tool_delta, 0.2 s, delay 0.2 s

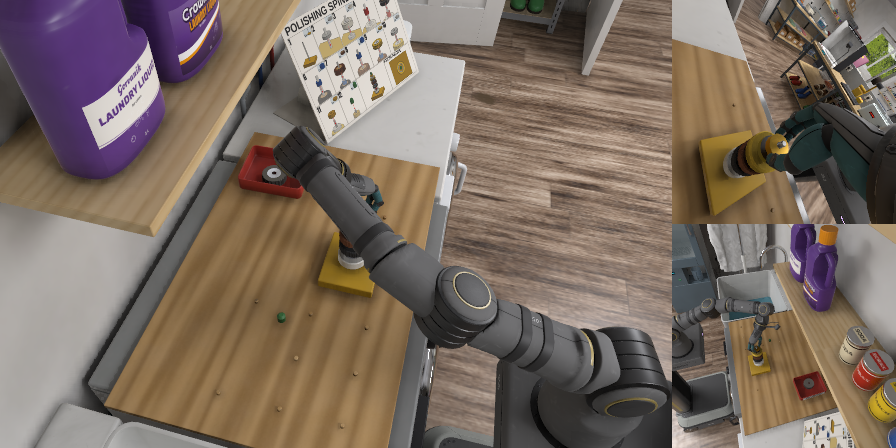R 54 719 634, -1 100 1, 94 0 34, 25, tips 12 21 104, 20 58 105, 5 58 105. Base. Camera 902, 2 76 64, 100 -3 0

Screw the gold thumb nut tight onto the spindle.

R499501499500499504485t502515496i499492498m500493498 B500500500
